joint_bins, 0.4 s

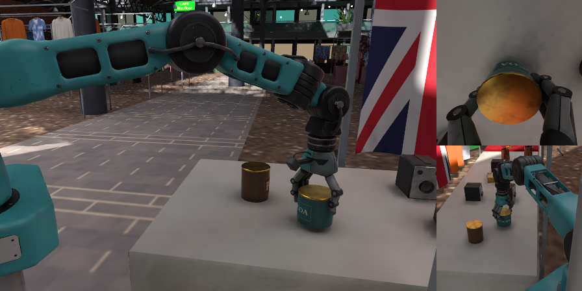R joints 17 72 46 0 62 -107, 657 -190 59, 0 0 -100, 0 100 0, 72, tips 0 -44 122, 19 38 123, 0 43 123, -19 39 123. Camera 105 -600 374, 54 79 -27, 83 -56 0

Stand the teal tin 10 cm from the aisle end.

126 103 174 128 107 130 139 128 128 128 128 128 128 128 128 128 128 128 128
